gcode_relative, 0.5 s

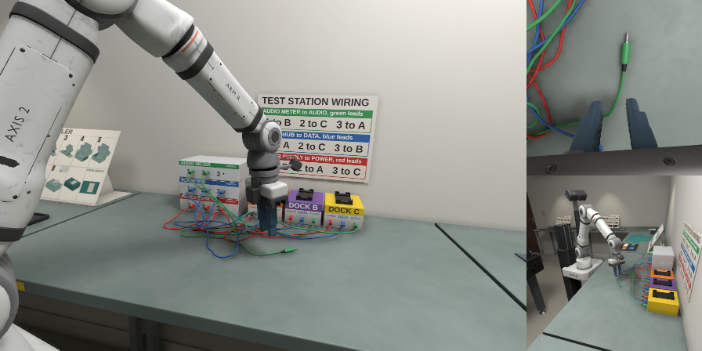R 530 -188 69, 10 -6 -99, -53 -85 0, 24. Base. Camera -42 -416 324, 90 39 -20, 40 -92 4

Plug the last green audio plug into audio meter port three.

G91 G1 X14.7 Y-9.6 Z0.6 A-5.8 B-9.4 C7.3 S24.4
